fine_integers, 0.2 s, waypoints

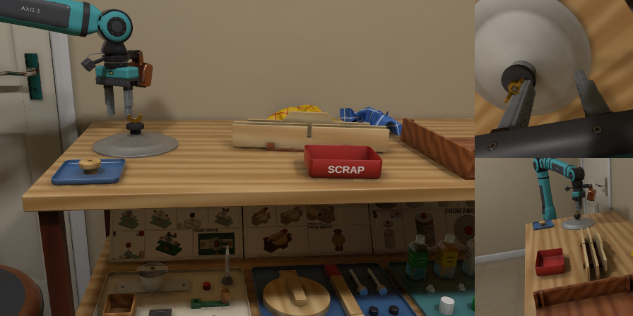R 499 232 89, 0 0 -100, -91 40 0, 50. Camera 885 -959 340, -5 95 -30, 100 6 1
49899,23240,8929,-17119,26302,-29,4993

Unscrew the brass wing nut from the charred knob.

49888,20509,8933,-17102,26349,-20,4984
